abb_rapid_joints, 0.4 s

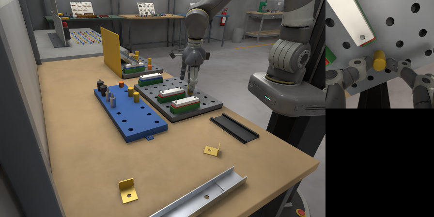R joints -19 7 -29 129 -11 52 72, 439 -67 934, -1 -3 -100, -12 -99 4, 19, tips 0 -23 175, 30 100 175, 0 19 177, -30 99 175. Torso joints 699. Base. Camera 677 758 1282, -12 -87 -48, -99 12 3
MoveAbsJ [-19.3,7.3,-29.2,129.3,-11.4,51.7,72.2], vmax, fine, tool0;
g_MoveTo 18.5;
Set_thumb [0.0,-22.9,175.2];
Set_index [30.3,99.6,174.8];
Set_middle [0.0,18.9,176.9];
Set_ring [-30.3,98.7,175.2];
Set_torso [698.8];
Set_base [0.0,0.0,0.0];

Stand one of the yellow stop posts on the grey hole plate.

MoveAbsJ [-19.2,8.2,-29.0,129.8,-10.4,50.2,72.2], vmax, fine, tool0;
g_MoveTo 3.7;
Set_thumb [0.0,-8.3,169.9];
Set_index [30.3,99.4,174.9];
Set_middle [0.0,-3.0,167.8];
Set_ring [-30.3,98.6,175.3];
Set_base [0.1,0.0,0.0];
